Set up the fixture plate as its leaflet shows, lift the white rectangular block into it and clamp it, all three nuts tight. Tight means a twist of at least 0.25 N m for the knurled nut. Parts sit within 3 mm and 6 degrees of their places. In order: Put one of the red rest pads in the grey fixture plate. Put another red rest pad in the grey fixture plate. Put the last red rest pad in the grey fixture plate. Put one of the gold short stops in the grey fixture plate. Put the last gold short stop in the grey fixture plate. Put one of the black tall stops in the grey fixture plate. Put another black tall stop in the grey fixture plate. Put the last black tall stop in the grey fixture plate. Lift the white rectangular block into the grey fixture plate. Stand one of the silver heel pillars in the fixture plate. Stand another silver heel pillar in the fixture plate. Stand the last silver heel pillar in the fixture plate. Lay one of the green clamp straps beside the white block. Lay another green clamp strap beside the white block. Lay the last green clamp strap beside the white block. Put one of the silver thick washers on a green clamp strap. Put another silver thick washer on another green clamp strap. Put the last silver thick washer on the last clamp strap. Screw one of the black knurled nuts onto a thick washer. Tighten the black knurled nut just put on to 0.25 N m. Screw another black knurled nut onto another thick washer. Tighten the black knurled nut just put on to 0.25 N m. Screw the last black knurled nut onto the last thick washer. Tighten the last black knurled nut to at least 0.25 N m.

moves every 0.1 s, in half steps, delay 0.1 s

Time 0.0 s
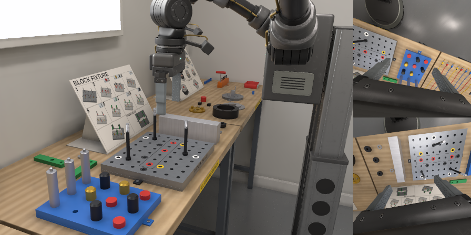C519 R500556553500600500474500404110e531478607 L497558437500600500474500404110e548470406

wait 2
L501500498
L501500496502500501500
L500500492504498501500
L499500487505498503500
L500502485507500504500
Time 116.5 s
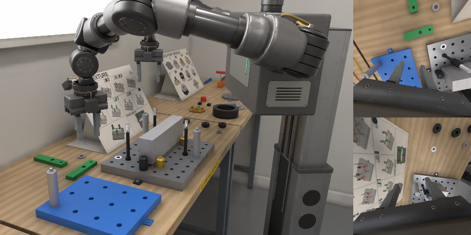C519 R472573578500600500600500498066e497486631 L437593471500600500577500563042e480501431

L472502416500494500500
L468500394500492500500
L464500385500490500500
L464500391500490500500
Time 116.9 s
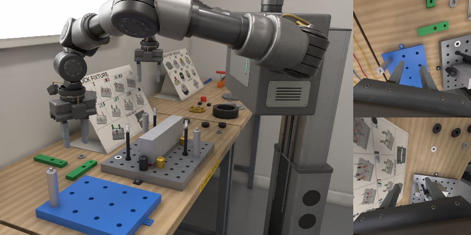C519 R472573578500600500600500498066e498486631 L431594454500600500575500566042e481502423

L469500405500492500500
L478498432e501516480
L486498459e501512488
L494500482
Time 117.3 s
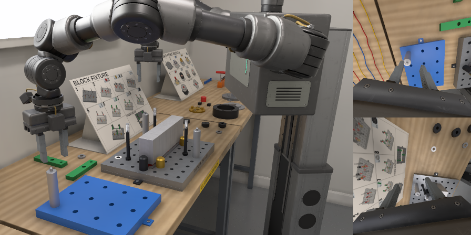C519 R472573578500600500600500498066e497486631 L425593434500600501571499570042e482504416

hold
hold
L500500500500498500500
hold
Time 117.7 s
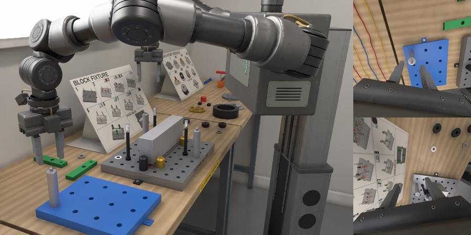C519 R472573578500600500600500498066e498486631 L424593432500600501571500570042e482505415

L501506498
L500516500
L500528500
L500540500
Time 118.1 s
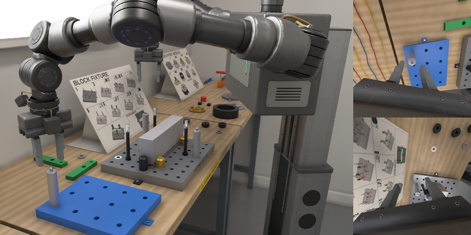C519 R472573578500600500600500498066e497486631 L424595432500600501570499571042e482506415

L500546500
L500544500
L501536498
L500528500
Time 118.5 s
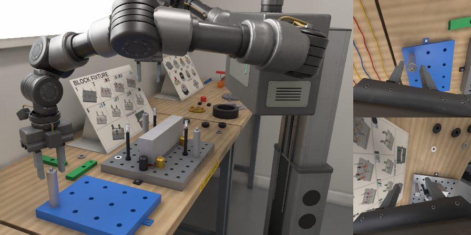C519 R472573578500600500600500498066e498486631 L424604432500600501570499571042e481512416

L500520500
hold
hold
L500498500499500502470
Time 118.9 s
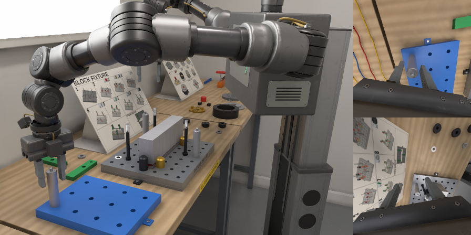C519 R472573578500600500600500498066e497486631 L424609432500600501571499571042e480515416

hold
hold
hold
hold
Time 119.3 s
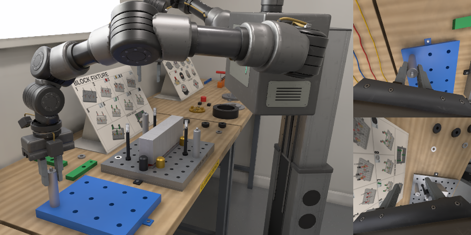C519 R472573578500600500600500498066e497486631 L424608432499600501571500571025e480515415

hold
L500488500
L500472500
L500446500
L503424505
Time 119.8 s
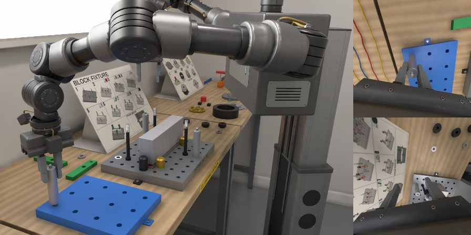C519 R472574578500600500600500498066e498486631 L424605432500600501571500571025e481513415

L512412526
L524418552
L533448581
L541480604
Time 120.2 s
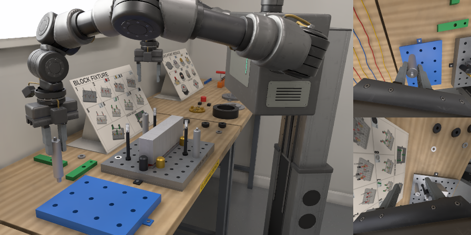C519 R472573578500600500600500498066e497486631 L427588439499600500570500571025e483502415

L545498613
L546498616501500498500
L549498614
L547496614
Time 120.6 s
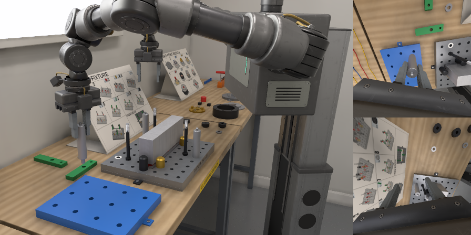C519 R472574578500600500600500498066e498486631 L437588463500600500570500571025e481500423

L547496614
L547498614
L547500614e501488583
L544506607e506484586
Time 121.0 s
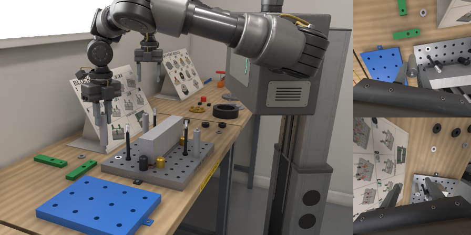C519 R472573578500600500600500498066e497486631 L447588488500600500570500571025e480500437

L533530579
L519556544
L507554514
L500538500
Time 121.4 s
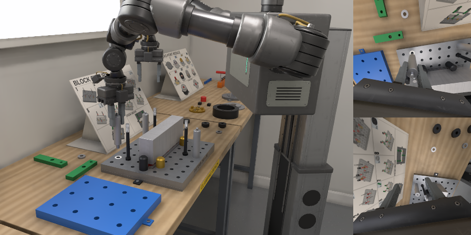C519 R473574579500600500600500497066e497486631 L453596503500600500571500571025e480503451

L499516498
hold
L504496501
hold
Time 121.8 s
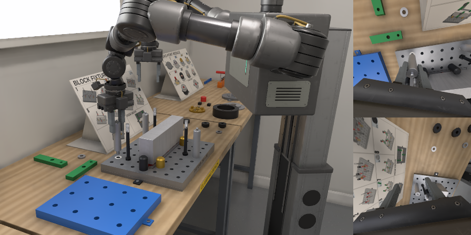C519 R472573578500600500600500498066e497486631 L452600502500600501570500571025e479506452

L501498498
L501506498
L502514501
L502520501
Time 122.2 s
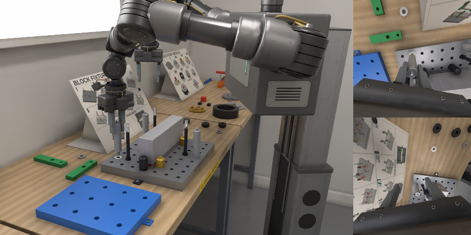C519 R472574578500600500600500498066e498486631 L453601502500600501570500571025e479507452

L502522501
L502520501
L502518501
L502508501
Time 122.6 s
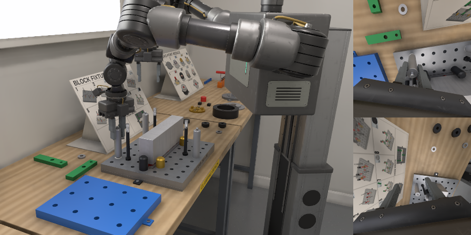C519 R472574578500600500600500498066e497486631 L453606502500600500570500571025e479510452

L502500501
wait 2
L500500500500500500515
L500500500500500500511
hold
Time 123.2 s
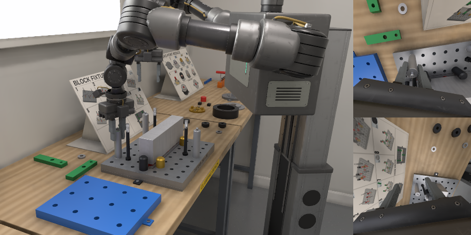C519 R472573578500600500600500498066e497486631 L453607502499600500570500571025e478511453

hold
hold
hold
R501504504500504500517 L502492499
R501510513500510500500 L502478499
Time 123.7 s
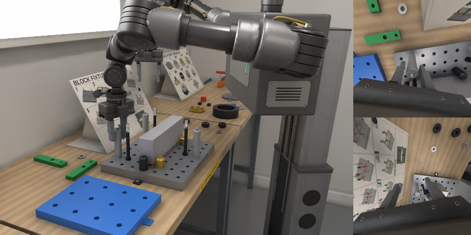C519 R472574578500600500600500498066e497486631 L453607503500600500570500571036e478511453

R501524527500522500500 L500456500
R501540544500536500500 L500430500
R502556563500552500500 L504416485
R502566579500566500500 L511416459
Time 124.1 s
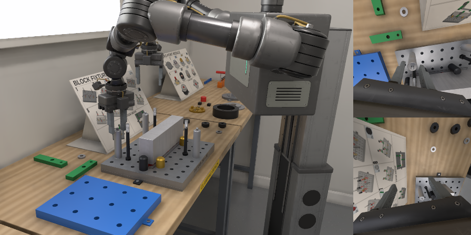C519 R472579584501600500598500481083e499491635 L453598502499600500570500571036e479505451

R503564592500574500500e547556558 L517432426
R505554599502578501500e559548559 L524458395
R506542605501580502500e568546555 L529476375
R506528609502580501500 L531484367
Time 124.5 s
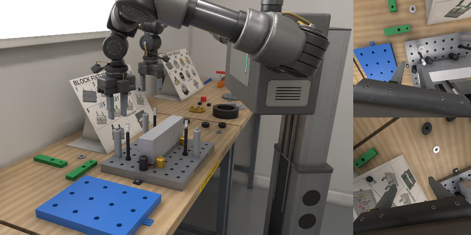C519 R473592603501600500575499434083e509503647 L456583488499600500570501571036e482494435

R505514615502580501500 L532484370e534480377
R504506617502580501500 L531486374e543480385
R499508615500578500500 L531486374
R486516610500572500500 L532486372
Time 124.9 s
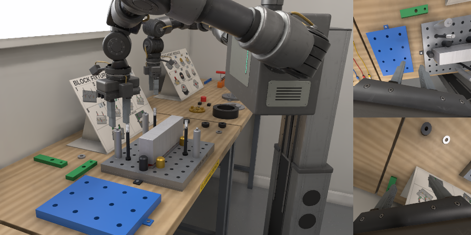C519 R474597628501600500524499403083e524511656 L462580461499600501570500571036e489490409

R465526592502560501500 L530486371
R446538573504544501500 L528484369e573492401
R433546549504528501500 L529486375e577478419
R430548531502516501500e431514470 L525488389e574480432
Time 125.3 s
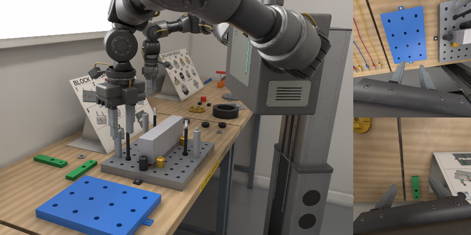C519 R468603648501600499479499402083e524515657 L469576433499600501570500571036e503488385

R428550520501508502500e432524468 L521488412
R431552519501506502500e431534463 L515492442
R439542513499504502500e439530465 L508496469
R455532507499502502500e455522474 L501498488
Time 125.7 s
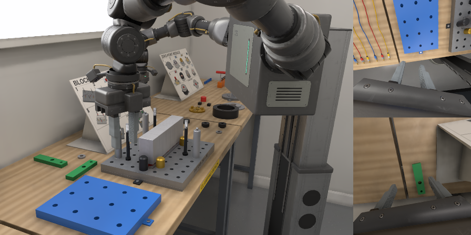C519 R454613654501600500470500405083e509519650 L474574414499600501570500571036e516486373

R470516503e474512483
Re491508496
R499500498500500500500
hold
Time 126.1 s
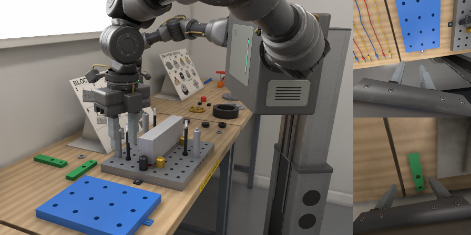C519 R447618655500600500469500405083e502523645 L473574413500600500571500571036e517486372

hold
R498512499
R498526499
R498544499
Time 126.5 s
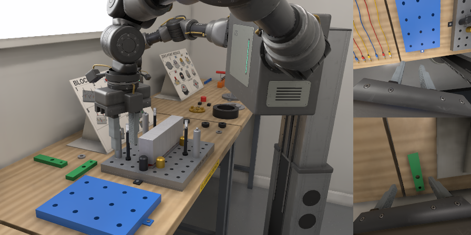C519 R447619655501600499469500405083e502523645 L474574412500600500570500571036e517486372

R498554499
R500548500
R500532500
R500514500
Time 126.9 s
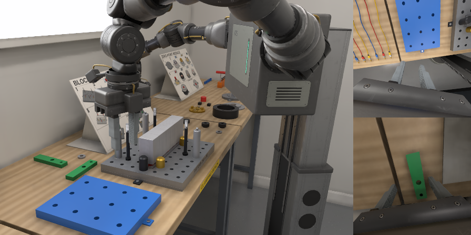C519 R447629655501600499469500405083e499529643 L474574413500600500570500571036e517486372

R500504500
hold
R500500500500500500460
R500500500500500500460
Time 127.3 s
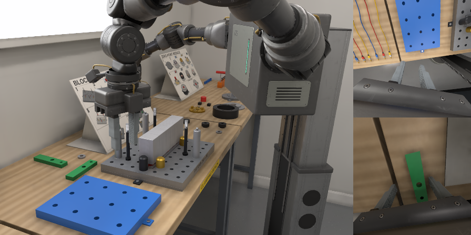C519 R447631655501600499469500405083e499531642 L474574413500600500570500571036e517486372

R500500500500500500460
R500498500500500500460
R501500502502500501465
R501500502
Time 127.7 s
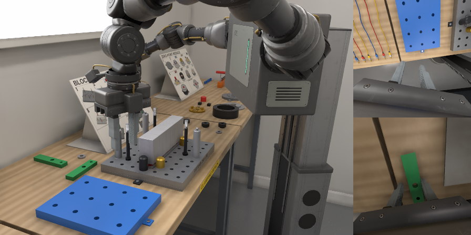C519 R447631655501600499469500405038e499531642 L474574412500600500570500571036e517486372

hold
hold
hold
hold
R501486502
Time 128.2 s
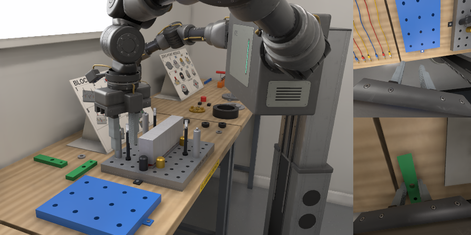C519 R447631655500600500469500405030e499531642 L474574412500600500570500571036e517486372

R506470502
R528452495
R557440486e566458548 L502500499
R589444478498498499500e592462559
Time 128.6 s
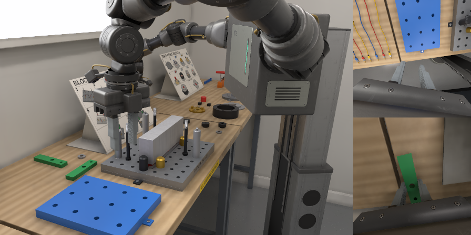C519 R451624655500600500469500405030e503527646 L473574413500600500570500571036e517486372

R611458471
R620466467498496499500
R613466462498492499500
R594462440499478498500
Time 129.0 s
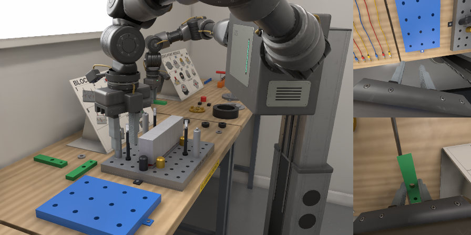C519 R474615649499600500471500404030e526523658 L474574413500600500570500571036e517486372

R574458414501462498500
R536458396501448498500
R503458385499436498500
R484462380499430498500e416466472
